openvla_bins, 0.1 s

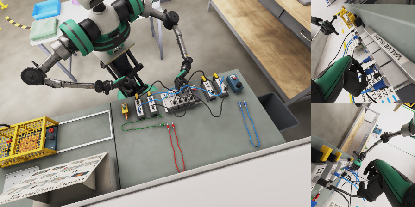R -138 -99 978, 89 45 -3, 43 -82 37, 12, tips 17 28 107, 17 66 108, 6 43 74, -10 40 66, -21 39 59. L 191 -91 1020, 31 89 -33, 95 -30 6, 0, tips 19 -39 107, 19 -54 108, 7 -45 62, -10 -43 56, -22 -41 51. Base. Camera 992, -9 -45 -89

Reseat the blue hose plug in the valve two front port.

128 128 128 128 128 128 30 128 128 128 128 128 128 128 128 128 128 128 128 128 128 128 129 128 129 128 128 128 0 127 131 130 128 126 130 128 128 128 128 127 127 127 127 127 128 128 128
